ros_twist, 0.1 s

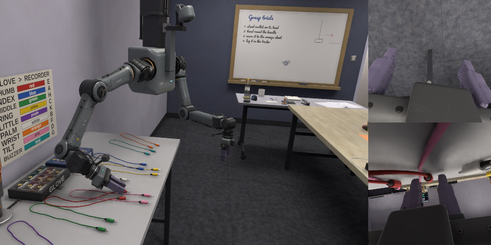R 243 -684 822, 70 42 -58, -52 85 0, 26. L 489 49 746, 0 0 -100, 0 -100 0, 94. Base. Camera 880 -1548 1436, -38 88 -29, 91 41 5

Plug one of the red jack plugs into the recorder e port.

right_twist: {linear: {x: 0.000, y: 0.000, z: 0.000}, angular: {x: 0.00, y: 0.00, z: 0.00}}
right_gripper: {position: 0.000}
left_twist: {linear: {x: 0.000, y: 0.000, z: 0.000}, angular: {x: 0.00, y: 0.00, z: 0.00}}
left_gripper: {position: 0.094}
cmd_vel: {linear: {x: 0.000, y: 0.000}, angular: {z: 0.00}}
